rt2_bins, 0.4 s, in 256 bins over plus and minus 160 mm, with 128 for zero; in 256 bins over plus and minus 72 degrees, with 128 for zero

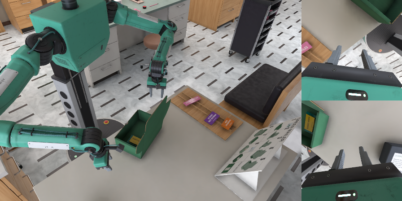R 514 -417 174, 9 17 -98, 56 -83 -9, 40. L 476 118 127, 1 -1 -100, -94 -35 0, 56. Base. Camera 894 -756 1014, -33 64 -69, 88 47 1

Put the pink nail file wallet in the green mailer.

0 128 128 128 128 128 128 161 180 192 121 128 128 87 126 128 128 128
